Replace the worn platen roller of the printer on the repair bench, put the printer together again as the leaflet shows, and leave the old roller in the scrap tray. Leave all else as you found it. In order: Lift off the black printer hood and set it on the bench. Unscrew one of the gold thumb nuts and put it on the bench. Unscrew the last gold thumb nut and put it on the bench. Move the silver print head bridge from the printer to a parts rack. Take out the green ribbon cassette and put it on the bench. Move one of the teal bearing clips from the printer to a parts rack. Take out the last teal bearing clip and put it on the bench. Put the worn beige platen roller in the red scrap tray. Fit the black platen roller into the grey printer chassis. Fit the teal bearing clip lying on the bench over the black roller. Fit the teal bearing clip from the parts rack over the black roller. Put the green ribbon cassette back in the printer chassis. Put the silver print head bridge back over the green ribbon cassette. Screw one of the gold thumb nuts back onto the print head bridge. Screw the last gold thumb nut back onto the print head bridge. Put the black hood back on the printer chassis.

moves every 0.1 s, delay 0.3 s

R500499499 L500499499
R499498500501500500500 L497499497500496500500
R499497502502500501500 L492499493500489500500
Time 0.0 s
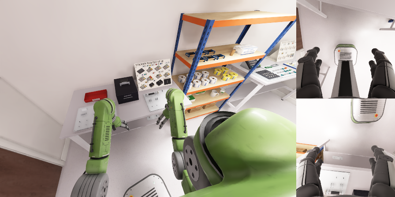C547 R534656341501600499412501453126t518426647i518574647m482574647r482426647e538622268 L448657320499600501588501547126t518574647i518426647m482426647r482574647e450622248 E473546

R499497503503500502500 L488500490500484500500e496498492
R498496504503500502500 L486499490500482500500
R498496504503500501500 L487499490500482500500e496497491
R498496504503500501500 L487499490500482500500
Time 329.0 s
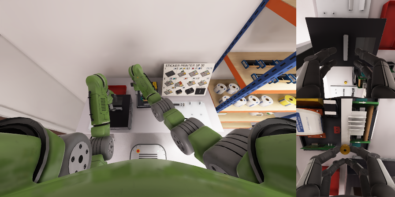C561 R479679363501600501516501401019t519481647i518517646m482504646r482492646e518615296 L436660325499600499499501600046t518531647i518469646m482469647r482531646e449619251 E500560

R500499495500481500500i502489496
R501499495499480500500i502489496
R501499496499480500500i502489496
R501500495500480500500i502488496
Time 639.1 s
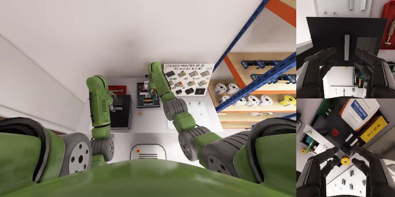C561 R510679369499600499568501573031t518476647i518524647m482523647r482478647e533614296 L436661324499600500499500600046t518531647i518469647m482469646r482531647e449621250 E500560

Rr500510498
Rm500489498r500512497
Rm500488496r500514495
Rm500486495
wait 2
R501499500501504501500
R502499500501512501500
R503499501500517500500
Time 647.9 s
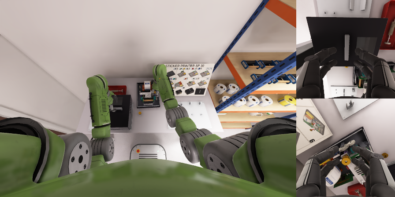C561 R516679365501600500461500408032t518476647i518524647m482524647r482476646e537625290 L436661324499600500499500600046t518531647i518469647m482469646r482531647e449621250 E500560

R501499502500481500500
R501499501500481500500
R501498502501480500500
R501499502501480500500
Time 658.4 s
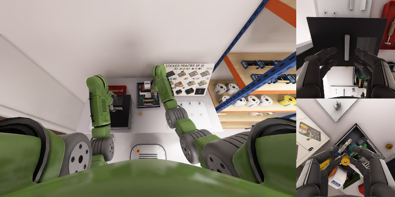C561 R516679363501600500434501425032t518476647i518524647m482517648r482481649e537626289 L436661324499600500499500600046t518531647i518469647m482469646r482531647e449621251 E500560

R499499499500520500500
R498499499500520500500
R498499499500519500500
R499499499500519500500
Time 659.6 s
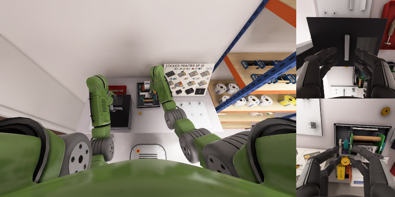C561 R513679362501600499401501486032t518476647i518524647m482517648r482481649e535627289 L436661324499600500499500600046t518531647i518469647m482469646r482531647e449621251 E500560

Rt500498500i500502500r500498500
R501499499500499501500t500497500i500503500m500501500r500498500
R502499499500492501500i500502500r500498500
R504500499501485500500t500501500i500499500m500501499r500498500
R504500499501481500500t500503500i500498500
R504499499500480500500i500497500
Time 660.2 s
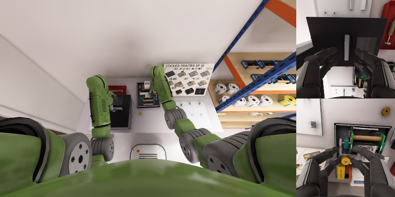C561 R513679362501600499401500484036t518474647i518526647m482520648r482480649e536627288 L436661324499600500499500600046t518531647i518469647m482469646r482531647e449621250 E500560

R504499500500480500500
R503500500500480500500
R503500501500481500500m500499500
R503499501500481500500m500500501
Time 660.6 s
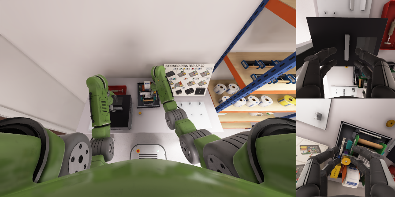C561 R514679362501600500409501458032t518476647i518524647m482521648r482478649e536627288 L436661324499600500499500600046t518531647i518469647m482469646r482531647e449621250 E500560

R503499501500480500500m500504500r500496499
R503500500500480500500m500504499
R503499501501480500500r500497498
R502499502501481500500r500500499
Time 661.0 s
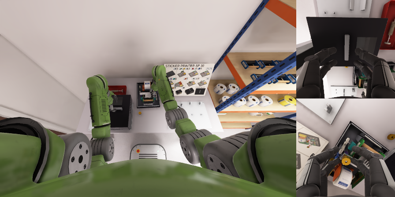C561 R515679363501600500424501435031t518476647i518524647m482521648r482478649e537626289 L436661324499600500499500600046t518531647i518469647m482469646r482531647e449621250 E500560

R502499502500481500500r500501499
R501499502500481500500m500499500
R501499502500480500500
R502500501500480500500
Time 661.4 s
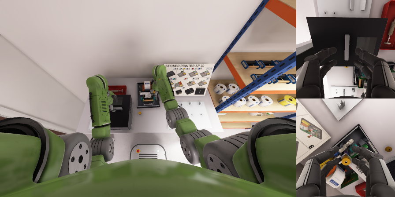C561 R516679364501600501445501416031t518476647i518524647m482525647r482475647e537626289 L436661324499600500499500600046t518531647i518469647m482469646r482531647e449621250 E500560

R502500502501480500500
R502499502501481500500
R501499502500481500500
R501499502500480500500
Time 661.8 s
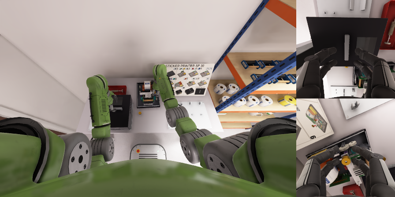C561 R517679365501600500471501404031t518476647i518524647m482524647r482476647e537624290 L436661324499600500499500600046t518531647i518469647m482469646r482531647e449621250 E500560

R501499502500480500500
R501499502500481500500
R500499502501481500500
R500499502501480500500
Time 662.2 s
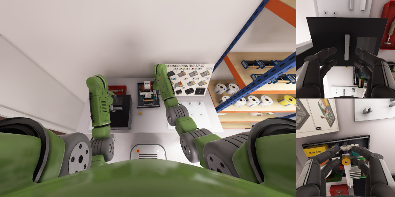C561 R517679366500600501499501400031t518476647i518524647m482524647r482476647e537623291 L436661324499600500499500600046t518531647i518469647m482469646r482531647e449621250 E500560

R499499501500480500500
R499499502500481500500
R499499502500481500500
R499499501500480500500
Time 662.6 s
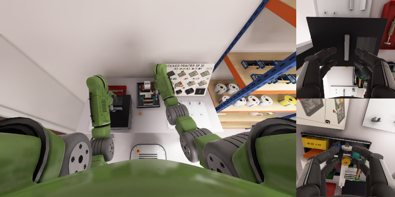C561 R517679367500600501527501404031t518476647i518524647m482524647r482476647e537622292 L436661324499600500499500600046t518531647i518469647m482469646r482531647e449621250 E500560

R499499501501480500500
R499500501501480500500
R499500501500481500500
R498499501500481500500
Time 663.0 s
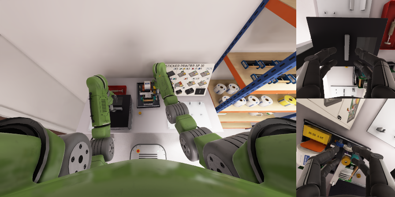C561 R516679368500600501553501415031t518476647i518524647m482524647r482476647e536620294 L436661324499600500499500600046t518531647i518469647m482469646r482531647e449621250 E500560

R498499500500481500500
R498499500501480500500
R498499501501480500500
R498499501500480500500
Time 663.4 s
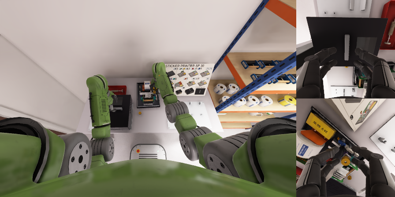C561 R516679369500600501574501433031t518476647i518524647m482524647r482476647e536619295 L436661324499600500499500600046t518531647i518469647m482469646r482531647e449621250 E500560

R498498501500481500500
R497499500500481500500
R497500499500480500500
R498500499500480500500
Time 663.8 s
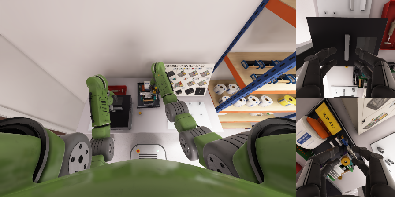C561 R515679370500600501590501457031t518476647i518524647m482524647r482476647e535618295 L436661324499600500499500600046t518531647i518469647m482469646r482531647e449621250 E500560

R498499500500481500500
R498499500500481500500
R498498500501480500500
R498499499501480500500
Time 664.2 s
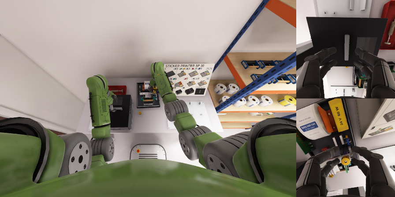C561 R513679370499600501599501484031t518476647i518524647m482524647r482476647e535617296 L436661324499600500499500600046t518531647i518469647m482469646r482531647e449621250 E500560

R497499498500481500500
R497500498500481500500
R497499498500480500500
R498499498500480500500
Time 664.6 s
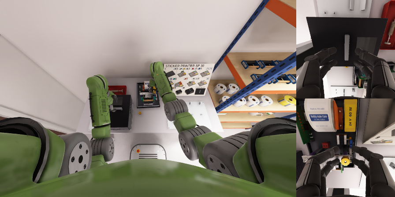C561 R512679370499600501599501512031t518476647i518524647m482524647r482476647e534616296 L436661324499600500499500600046t518531647i518469647m482469646r482531647e449621250 E500560

R498499498500480500500
R498500497500481500500
R498500497500481500500
R498499497500481500500
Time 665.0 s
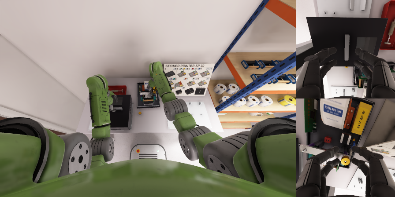C561 R511679370499600501592501539031t518476647i518524647m482524647r482476647e533615296 L436661324499600500499500600046t518531647i518469647m482469646r482531647e449621250 E500560

R498499497500480500500
R499499497500482500500
R500499498500488500500
hold
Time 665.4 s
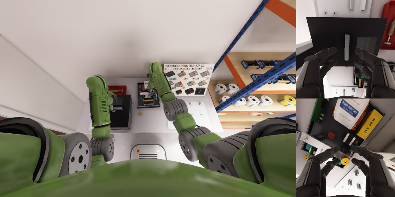C561 R510679369499600501578500563031t518476647i518524647m482524647r482476647e533615296 L436661324499600500499500600046t518531647i518469647m482469646r482531647e449621250 E500560

hold
hold
Rm500492500r500508500
hold
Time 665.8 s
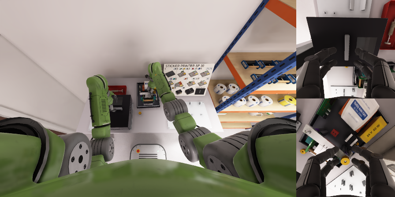C561 R510679369499600500568501574031t518476647i518524647m482524647r482476647e533614295 L436661324499600500499500600046t518531647i518469647m482469646r482531647e449621250 E500560

Rm500492500r500508500
Rm500494500r500508500
Rm500490498r500509499
Rm500489497r500510498
Rm500487496
Rm500487495
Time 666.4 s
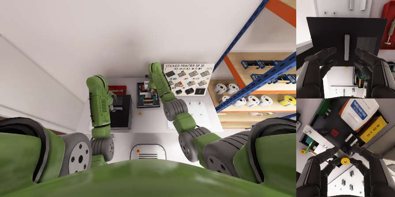C561 R510679369499600500568501573031t518476647i518524647m482518648r482480648e533614295 L436661324499600500499500600046t518531647i518469647m482469646r482531647e449621250 E500560

Rm500487495
Rm500487495
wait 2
R501500499500504500500
R502500500500512501500
R502500500500517501500
R503500500500519500500
R503500500500520500500
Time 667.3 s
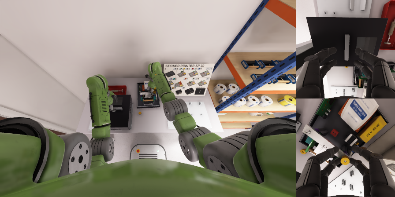C561 R510679369499600500569501572031t518476647i518524647m482516648r482480649e533614296 L436661324499600500499500600046t518531647i518469647m482469646r482531647e449621250 E500560

R502500500501520500500
R502500500501520500500
R503500500500519500500
R503500500500519500500
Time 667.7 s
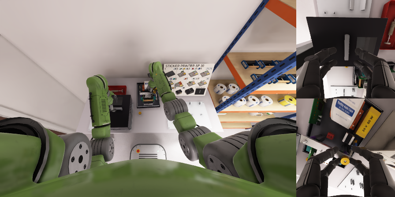C561 R511679370498600500585501552031t518476647i518524647m482516648r482480649e533615296 L436661324499600500499500600046t518531647i518469647m482469646r482531647e449621250 E500560

R503499500500520500500
R503499499500520500500
R503499499500519500500
R503499499501519500500
